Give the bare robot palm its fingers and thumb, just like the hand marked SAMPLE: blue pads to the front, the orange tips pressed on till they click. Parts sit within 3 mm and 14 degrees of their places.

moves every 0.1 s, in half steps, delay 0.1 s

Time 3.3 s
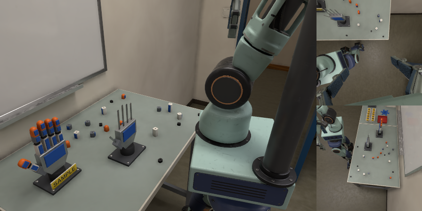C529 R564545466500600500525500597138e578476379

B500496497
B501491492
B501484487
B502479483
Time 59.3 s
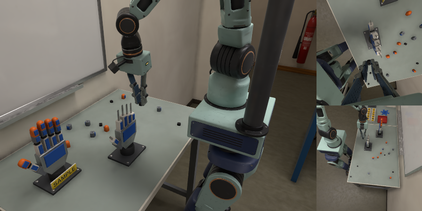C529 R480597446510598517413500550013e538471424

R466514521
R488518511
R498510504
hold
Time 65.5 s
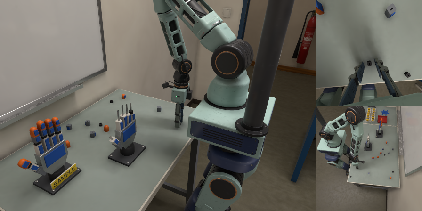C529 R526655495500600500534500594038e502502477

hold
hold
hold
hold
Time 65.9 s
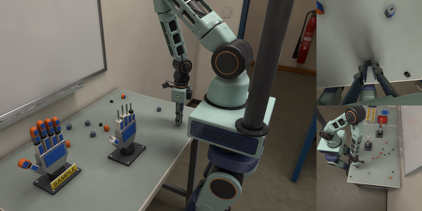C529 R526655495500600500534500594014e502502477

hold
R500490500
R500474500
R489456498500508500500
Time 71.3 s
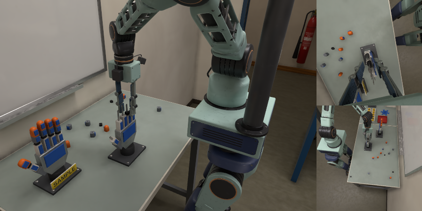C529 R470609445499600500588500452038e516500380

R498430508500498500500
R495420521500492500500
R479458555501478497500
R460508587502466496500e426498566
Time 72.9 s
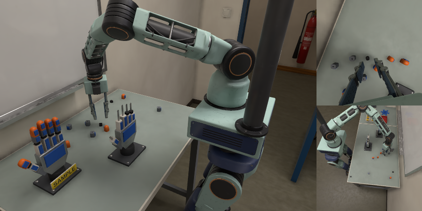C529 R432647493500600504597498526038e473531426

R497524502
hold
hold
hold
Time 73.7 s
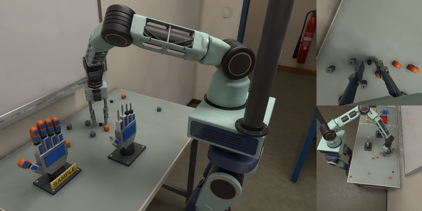C529 R432653493499600505596499529038e472534427

R500512500
hold
hold
hold
R500500500501500502462
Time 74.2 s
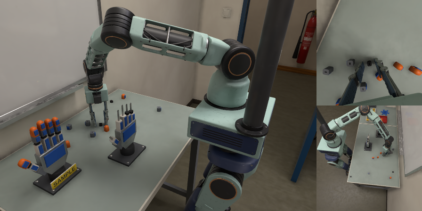C529 R432655493499600505596499530038e471535428

hold
hold
hold
hold
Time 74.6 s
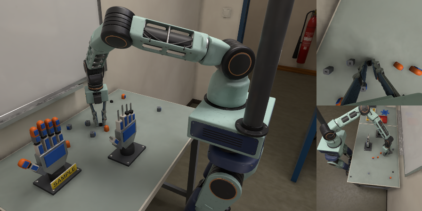C529 R432655493498600506596500530014e471535427

hold
hold
hold
R500490500
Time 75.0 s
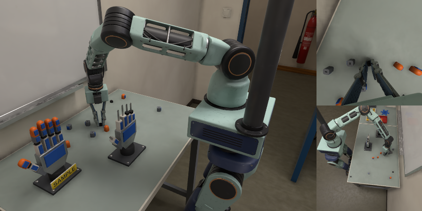C529 R432655493498600506596500530013e471535427

R502472499
R507448488500504500500
R516426470497512499500e521452459
R528414452499522498500
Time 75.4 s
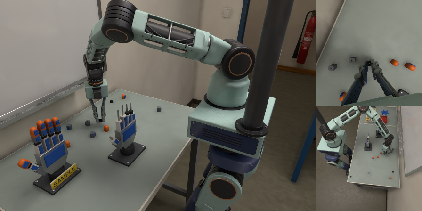C529 R433644490498600505597501526013e474527423

R538406441499528498500
R543406435499530498500
R542406433499532498500e557438428
R542402431501534497500e564444426
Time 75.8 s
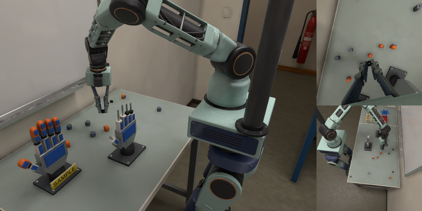C529 R442624477498600505600502504013e485512408

R542402431501532497500e569448430
R542404433498532497500e572454435
R544406432498532497500
R547412427501532497500
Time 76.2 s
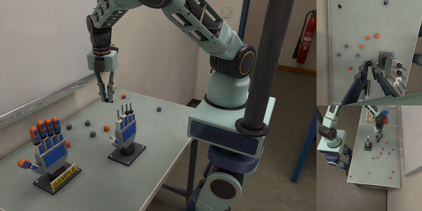C529 R451603462500600505598501480013e502501394

R553422421501534497500
R556446419499534498500e582488435
R557478420499530498500
R549506436501522497500
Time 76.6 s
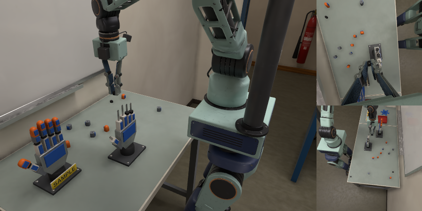C529 R463591444500600505590502457013e521497380

R530522463501514497500
R513524487
hold
hold
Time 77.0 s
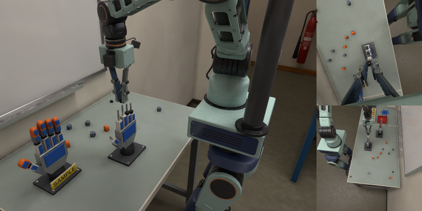C529 R467595439502600505587501451013e525498376

hold
hold
R499502498
R499508498
R499510498
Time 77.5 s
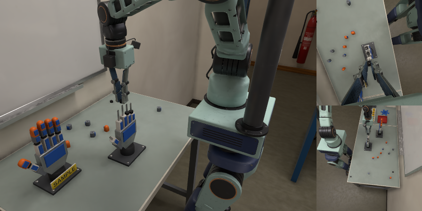C529 R467595439502600505588501452013e524499376

R499512498
R499512498
R500510500
R500510500
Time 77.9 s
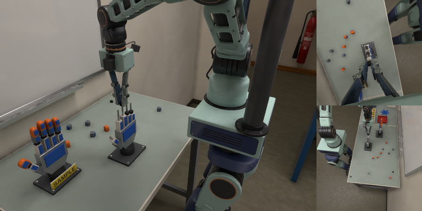C529 R467598439502600505587501452013e523499375

hold
R500502500
hold
hold
R500512500
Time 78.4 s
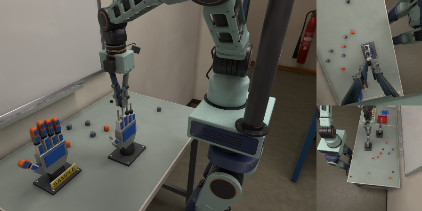C529 R467599439502600505588501452013e523499375

R500524500
R500534500
R500538500
R500532500
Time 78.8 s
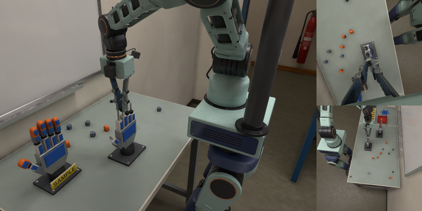C529 R467605439502600505588500452013e520501376

R500520500498500501525e489510498
R500510500e493508497
R500502500500500500500e499502498
hold
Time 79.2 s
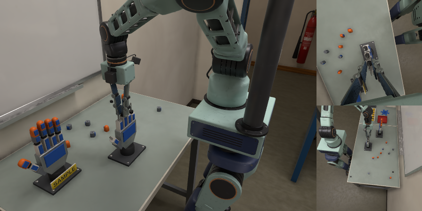C529 R467608439502600504588500452031e518503375

hold
hold
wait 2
R499484498
R497464499
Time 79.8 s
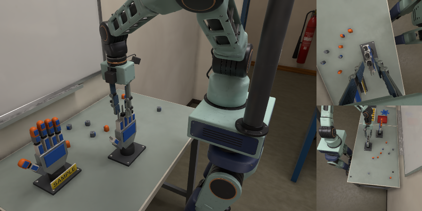C529 R467607439502600504588500452038e519502375

R496438505500498500500
R493428519500494500500
R485454556502484499500
R476492593503472498500
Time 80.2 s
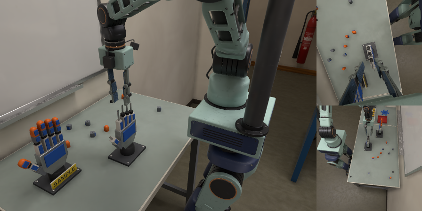C529 R466595442501600505589501455038e523498377

R469514612503468498500e424498570
R470522614503466498500
R473532610506466498500
R472542608506466501500
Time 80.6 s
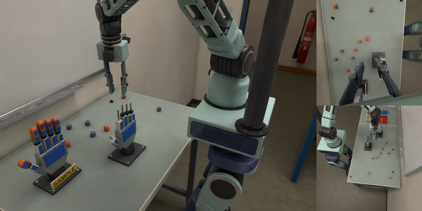C529 R459599469502600508598499481038e504497396

R471550604506468501500
R471554604506468501500e436528574
R473558603506466501500e440534576
R473558600507466503500e448534581
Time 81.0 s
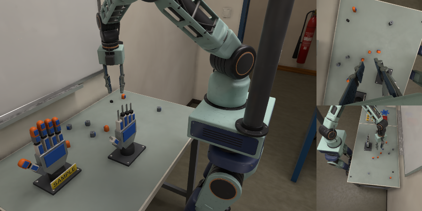C529 R454609489501599511600499502038e493501409

R473558600505466504500e456534585
R473560603505466504500
R473560600505468504500
R473560600505468504500
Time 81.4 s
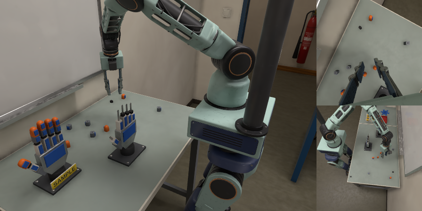C529 R447623513496599514595500530038e481512433

R473558600505466504500
R471560601505466504500
R471560601505466504500e488564593
R471560597505468504500
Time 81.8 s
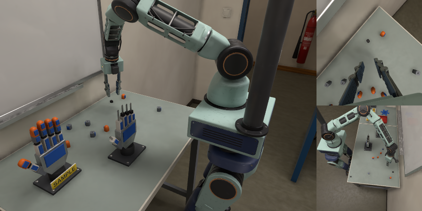C529 R442636535491599515585499553038e477524454

R475558584503472505500
R479554572503478505500
R486546543503486505500
R489538519
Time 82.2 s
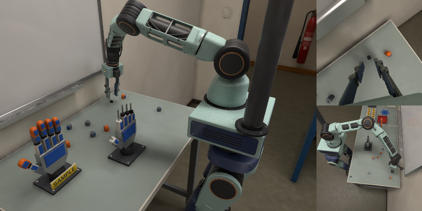C529 R437647551487598515575500566038e478537470

R493520504
hold
hold
hold
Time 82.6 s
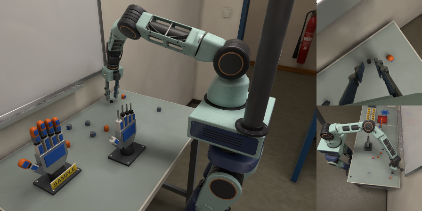C529 R437650551486598515575500566038e478538471

hold
hold
R500504500499494498500
R498506501498486497500
R496510505495480496500
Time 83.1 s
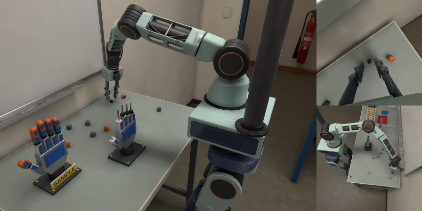C529 R437650551486598515573500569038e479539472

R494512506494478494500
R496518505497486495500
R497520502499494498500
R497512502
